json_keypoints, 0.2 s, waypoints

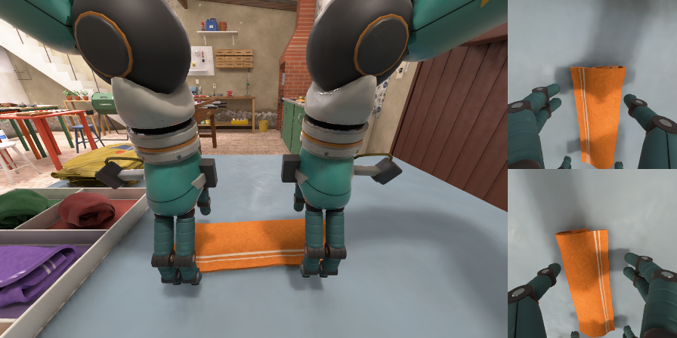R 415 -80 51, 19 -1 -98, -98 1 -19, 93, tips 0 -56 146, 12 54 147, -12 54 147. L 407 85 50, 20 0 -98, 98 -1 20, 93, tips 0 56 146, 12 -54 147, -12 -55 147. Base. Head 0 24. Camera 201 0 251, 91 0 -41, 0 -100 0
{"right": {"points": [392.1, -79.0, 168.8, 470.8, -80.3, 62.0, 360.0, -79.2, 40.1], "thumb": [0.0, -55.7, 145.9], "index": [11.5, 54.4, 147.2], "middle": [-11.5, 54.3, 147.4]}, "left": {"points": [383.0, 84.9, 167.4, 462.1, 84.9, 60.9, 351.2, 85.5, 38.6], "thumb": [0.0, 55.8, 146.1], "index": [11.5, -54.4, 147.1], "middle": [-11.5, -54.5, 147.1]}, "base": [0.0, 0.0, 0.000], "head": [0.000, 0.422]}

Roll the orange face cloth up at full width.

{"right": {"points": [407.3, -79.5, 165.3, 481.1, -80.3, 52.4, 358.6, -78.9, 39.5], "thumb": [0.0, -61.3, 145.3], "index": [11.5, 59.9, 146.1], "middle": [-11.5, 59.8, 146.4]}, "left": {"points": [397.9, 84.8, 164.2, 471.0, 84.8, 50.8, 348.3, 85.4, 38.8], "thumb": [0.0, 61.3, 145.1], "index": [11.5, -59.9, 146.1], "middle": [-11.5, -60.0, 146.1]}, "base": [0.0, -0.1, 0.000]}
